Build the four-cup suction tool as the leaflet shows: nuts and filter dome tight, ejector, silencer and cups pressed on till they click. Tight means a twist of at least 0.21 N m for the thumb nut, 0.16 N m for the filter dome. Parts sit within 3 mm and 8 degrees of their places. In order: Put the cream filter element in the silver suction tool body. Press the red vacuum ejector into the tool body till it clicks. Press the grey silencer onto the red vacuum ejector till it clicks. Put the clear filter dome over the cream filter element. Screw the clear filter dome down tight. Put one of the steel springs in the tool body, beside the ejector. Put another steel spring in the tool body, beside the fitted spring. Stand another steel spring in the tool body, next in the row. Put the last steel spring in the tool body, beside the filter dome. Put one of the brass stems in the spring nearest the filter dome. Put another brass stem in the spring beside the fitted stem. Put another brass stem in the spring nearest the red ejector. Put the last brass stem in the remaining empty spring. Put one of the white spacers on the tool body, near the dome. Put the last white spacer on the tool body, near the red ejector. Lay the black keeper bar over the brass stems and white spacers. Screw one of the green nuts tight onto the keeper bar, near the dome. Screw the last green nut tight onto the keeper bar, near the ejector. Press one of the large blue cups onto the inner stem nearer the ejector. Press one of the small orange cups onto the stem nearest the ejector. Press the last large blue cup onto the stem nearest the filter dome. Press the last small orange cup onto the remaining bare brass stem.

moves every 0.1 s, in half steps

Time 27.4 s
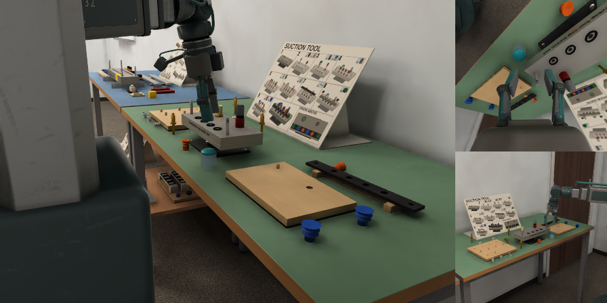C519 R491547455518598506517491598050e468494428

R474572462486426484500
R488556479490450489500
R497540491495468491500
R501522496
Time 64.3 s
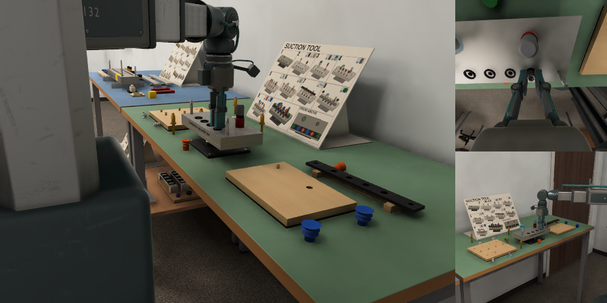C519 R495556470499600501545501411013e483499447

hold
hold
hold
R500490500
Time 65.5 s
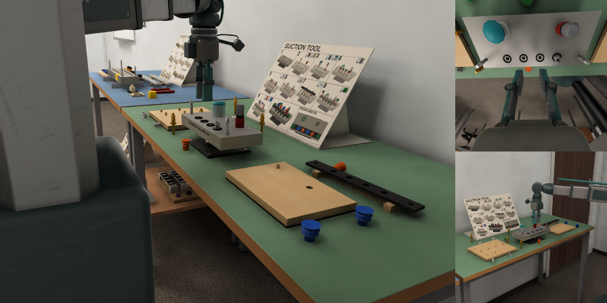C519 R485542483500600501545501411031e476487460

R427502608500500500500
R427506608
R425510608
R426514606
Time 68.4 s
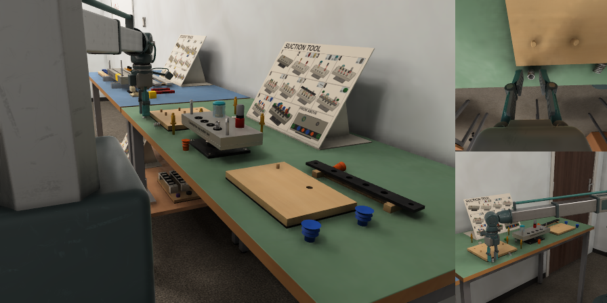C519 R427573568500600500545500411031e427514543

hold
hold
hold
R500500500500500500478
hold
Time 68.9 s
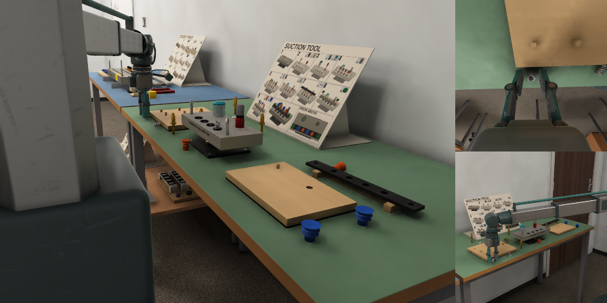C519 R427574568500600500545500411031e427515543

hold
hold
hold
hold
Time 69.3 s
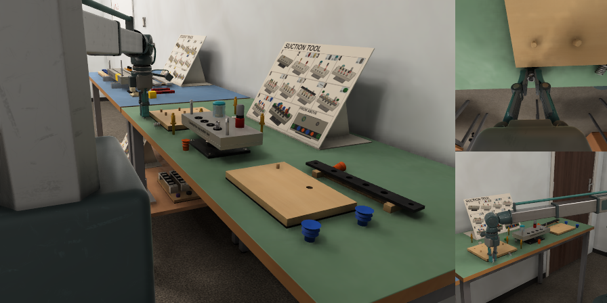C519 R427574568500600500545500411013e427515543

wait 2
R501492497
R502478495
R514458480
R531442455
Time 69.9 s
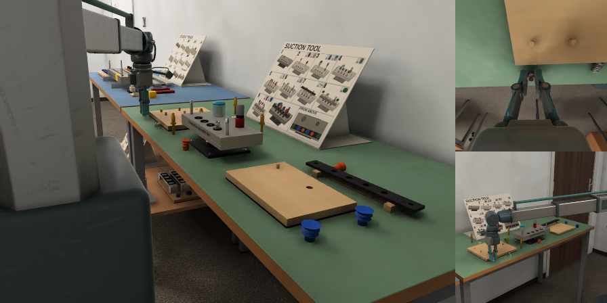C519 R427570567500600500545500411013e427512542

R550434430
R562434411
R570438402
R572444397
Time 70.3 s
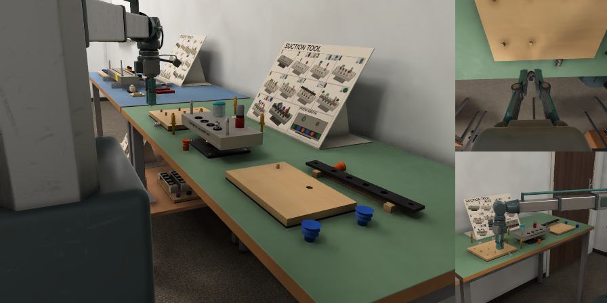C519 R437559553500600501545501411013e436501528

R572450397
R574454396
R576458394
R576460394
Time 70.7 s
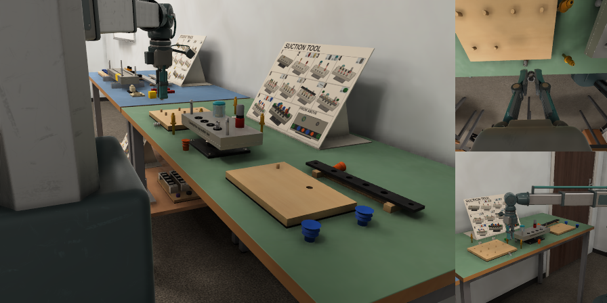C519 R450551535500600501545501411013e448494510

R577462393
R577466391
R579472391
R579474391
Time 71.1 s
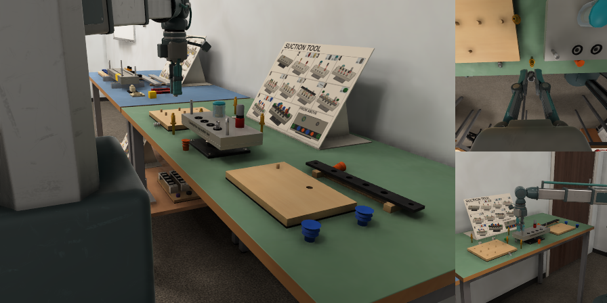C519 R464544516500600501545501411013e459489491

R579480391
R578488389
R578498389
R578510389
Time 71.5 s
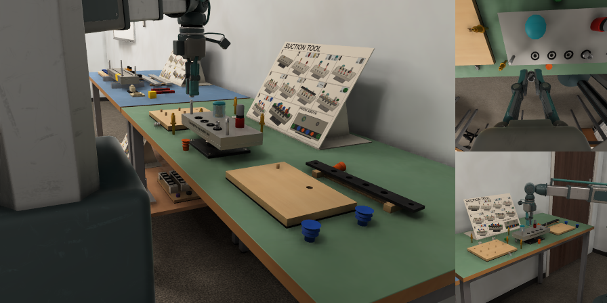C519 R478542496500600501545501411013e471487472

R571528399
R558550417
R540558444
R521552469
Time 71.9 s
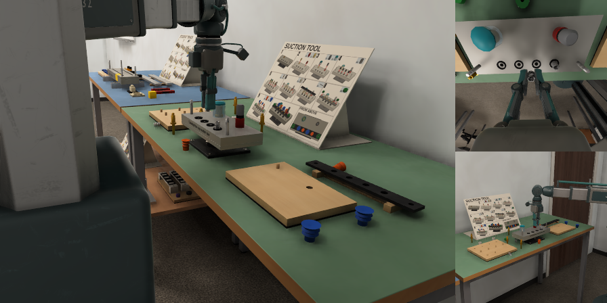C519 R488547482499600501545501411013e479493458

R511536488
hold
R500506500
hold
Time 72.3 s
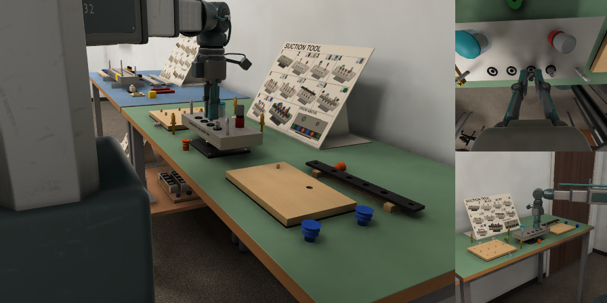C519 R490553479500600500545500411013e480496456

hold
R500504500
R500506500
R500512500501500497500
R500516500
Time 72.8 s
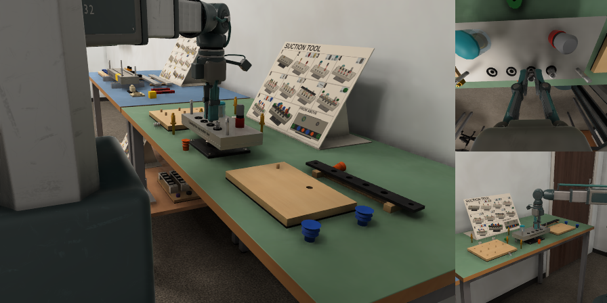C519 R490554479500600501545500411013e480497456

R500516500
R500510500
R500508500
hold
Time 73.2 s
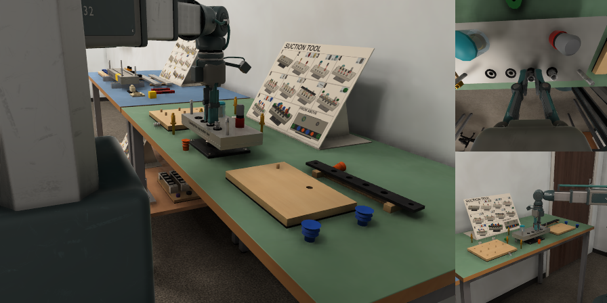C519 R490556479501600501545500411013e479499456

hold
R500504500
R500500500
hold
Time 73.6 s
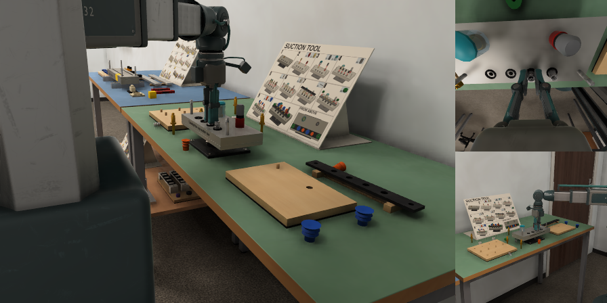C519 R490556479501600501545500411013e479499456

R498500501
hold
hold
R497500499
hold
R499500498
hold
hold
R502502499
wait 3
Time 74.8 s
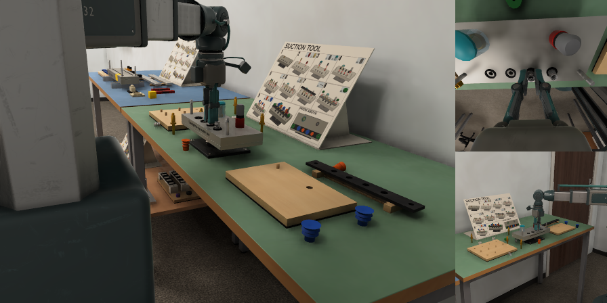C519 R490556479501600501545501411013e479499456

R503502501
hold
R501502502
hold
hold
R498502501
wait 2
R500504500
R500506500
hold
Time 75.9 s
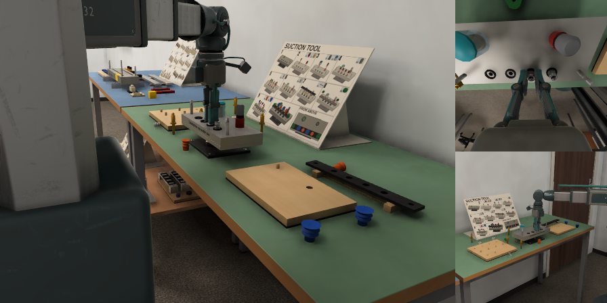C519 R490556479501600501545500411013e479499456

hold
R500500500
hold
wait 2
R500500500500500500510
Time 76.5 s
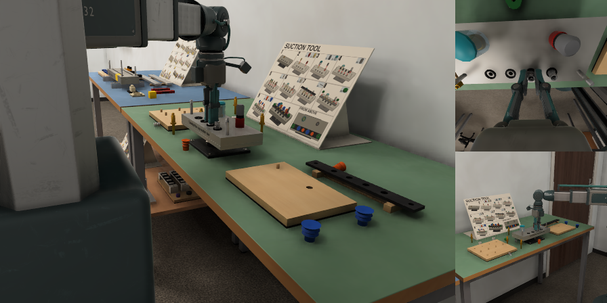C519 R490556479501600501545500411013e480499456

hold
hold
hold
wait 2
R500496500
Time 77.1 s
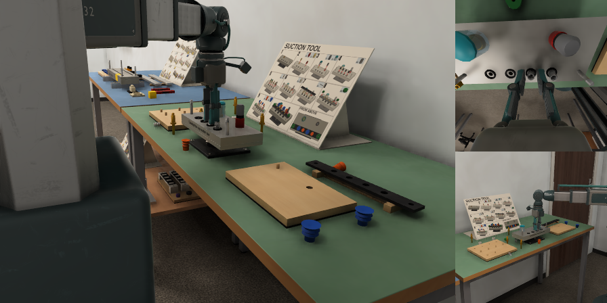C519 R490556479501600501545500411023e480499456

R498486501500496500500
R495470504501484496500
R488446515501462489500
R475434532500438481497
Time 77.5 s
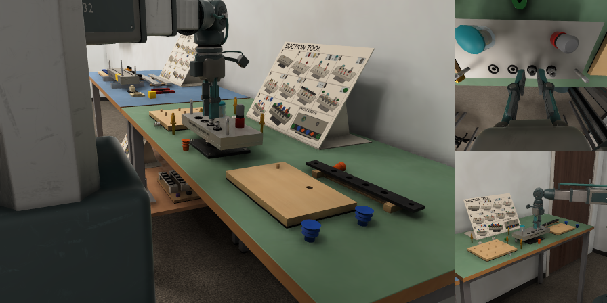C519 R489551480503600501553499415023e478495456

R454438556497414473497
R436456577493400467500
R427478589488392464500
R424498592481390462500
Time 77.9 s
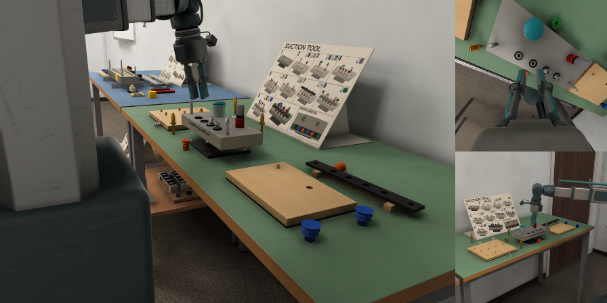C519 R480542492520598504589484457020e462488465

R425512589476392462500
R424520587471392459500
R428526586467394459500
R429532583460396459500
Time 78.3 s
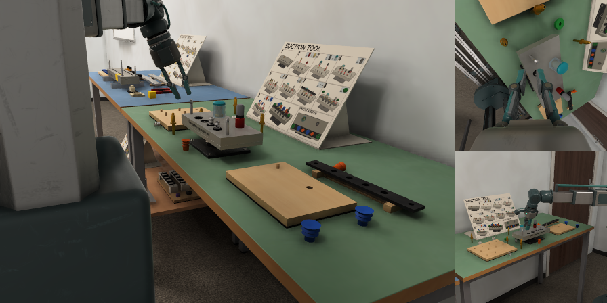C519 R467545507539592508589460523020e442494478

R431538583456400458500
R429542583451402456500
R429546583446406455500
R429552582442410454500
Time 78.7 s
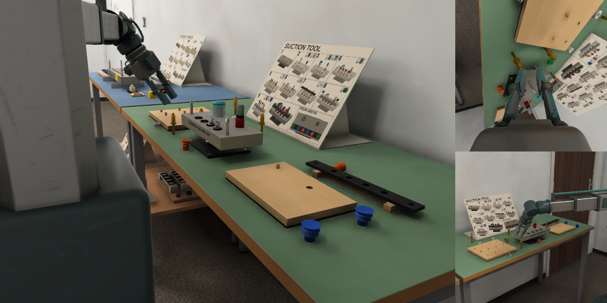C519 R454552522557581512545457578020e423505490

R432558580440416453500
R437562575441424457500
R447562562447436463500
R461556545456452471500
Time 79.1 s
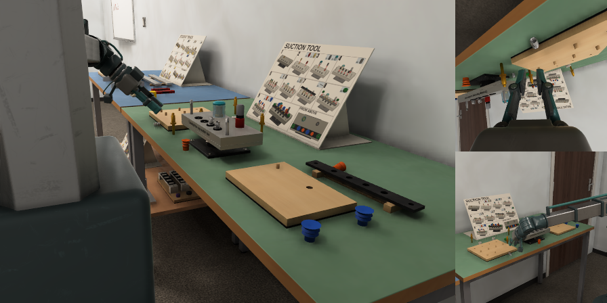C519 R444561534570570515499481598020e406520502

R477544525470470481500
R489530512483482489500
R497516503492492494500
hold
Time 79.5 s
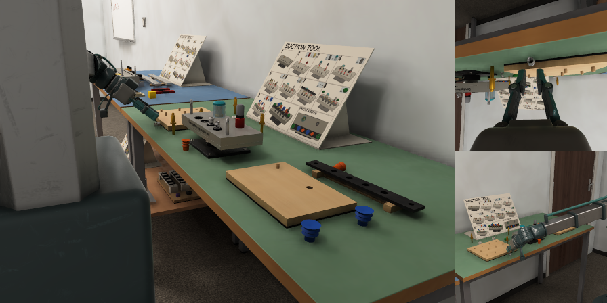C519 R440569539575564516479500598020e401528505

hold
hold
R500502500502498495500
R500506500503494490500
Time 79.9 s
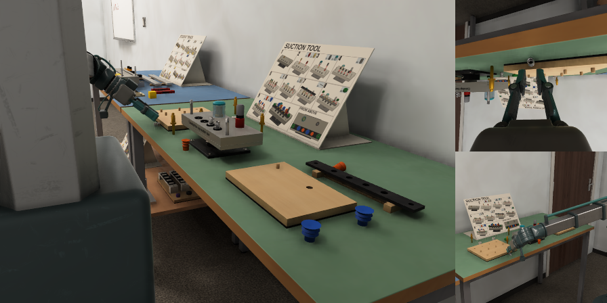C519 R440569539576563517478500598020e401528505

R500516500504492486500
R502524499502492489500
R502526499
R502520499501498496500
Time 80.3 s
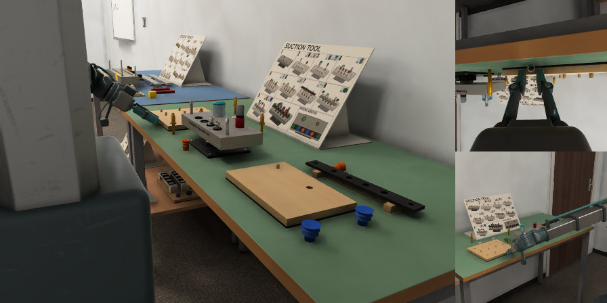C519 R441573539579558521474500597020e400534503

hold
hold
hold
R500500500501500502489
hold
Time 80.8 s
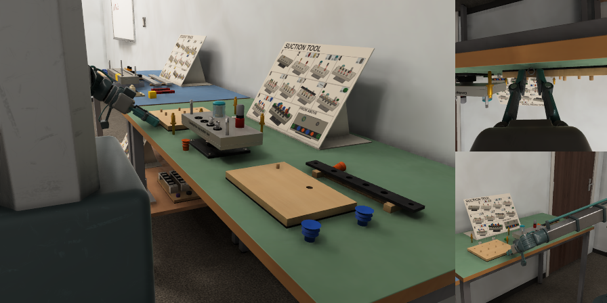C519 R440574539579557521474500597020e399536502

hold
hold
hold
hold
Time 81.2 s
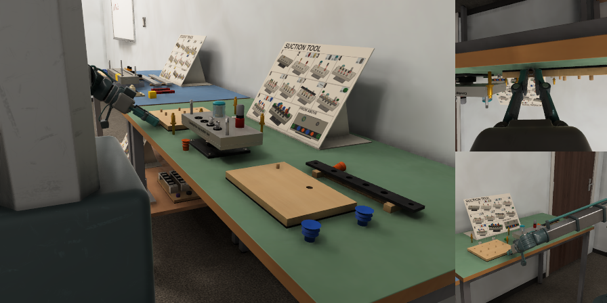C519 R440574539579558521474500597013e399535502

R500498500500500500495
R500490500499500504504
R500480500497500510500
R504470499495500523500
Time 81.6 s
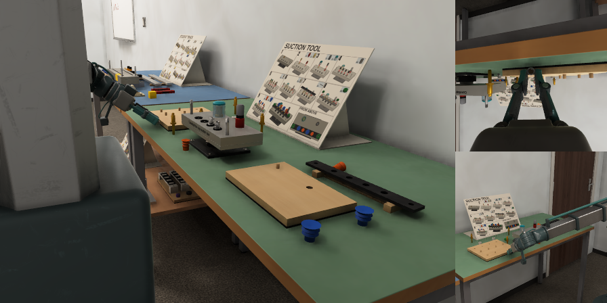C519 R441572539577561521474500597013e400533502

R506466500493500534500
R511466501492502543500
R515470501490502546500
R519474500489502548500
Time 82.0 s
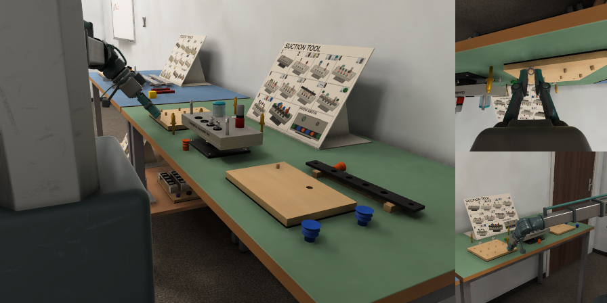C519 R442566539559579516475499597013e409520504

R522478501489500548500
R522480501489500548500
R523484500490500546500
R525486500490502546500
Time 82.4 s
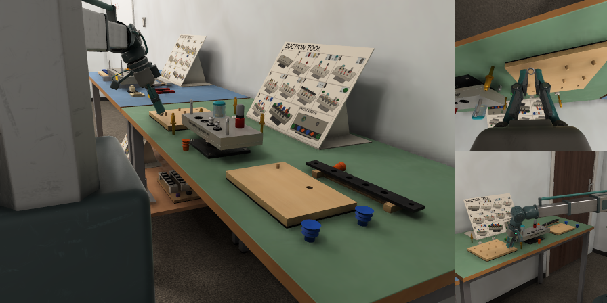C519 R446563539534593511476498597013e425509507

R525488500490502546500
R525490500488502546500
R528490501489500548500
R528494501489500548500
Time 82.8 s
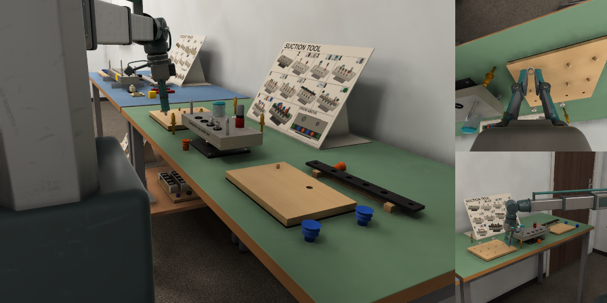C519 R451561539507600504477498597013e442504511

R530496500488502546500
R529500498488502546500
R530504500488502546500
R527510499488502546500
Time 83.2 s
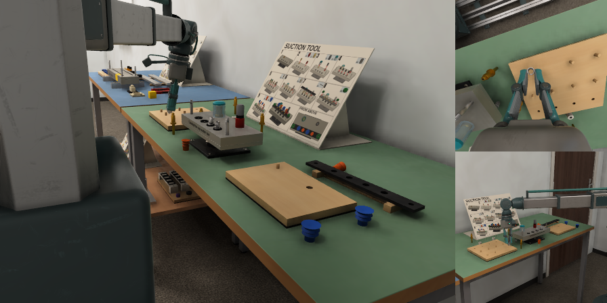C519 R456561539479598497479498598013e461504515

R528516501488500546500
R522522501488500546500
R517526500488500546500
R511528501490502539500
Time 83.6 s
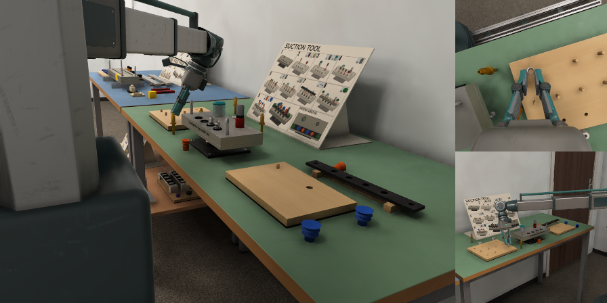C519 R460565539453588491479499598013e478512519

R506526500491502530500
hold
hold
hold
